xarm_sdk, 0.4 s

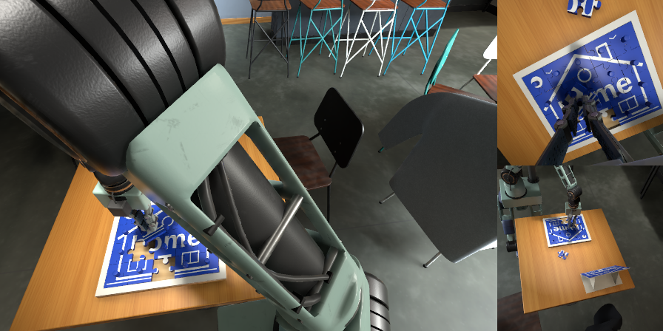R 332 332 87, 1 1 -100, -21 -98 -1, 11. Base. Camera -3 123 663, 65 -10 -76, -16 -99 0
arm.set_servo_cartesian([331.9, 331.6, 86.7, -179.4, -0.3, -12.3])
arm.set_gripper_position(65)
base.move(0.0, 0.0, 0.0)

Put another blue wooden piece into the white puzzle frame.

arm.set_servo_cartesian([247.8, 305.9, 83.2, -180.2, 0.1, -37.2])
arm.set_gripper_position(3)
base.move(0.0, 0.3, 0.0)
